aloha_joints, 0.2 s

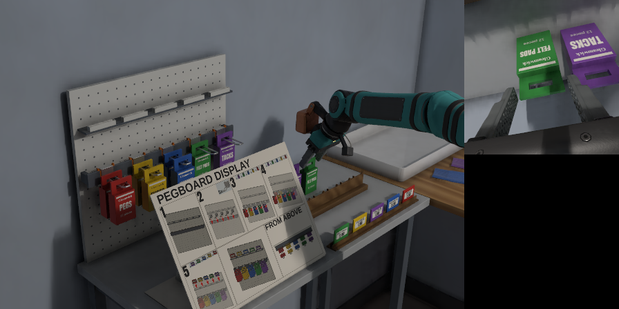R joints 12 8 97 15 48 -30, 830 -117 926, 49 10 -87, -18 98 1, 63. Camera -416 1041 1672, 75 -53 -40, -57 -82 0
[0.208, 0.143, 1.692, 0.269, 0.833, -0.523, 0.58]

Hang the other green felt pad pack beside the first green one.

[0.206, 0.151, 1.696, 0.271, 0.819, -0.525, 0.58]
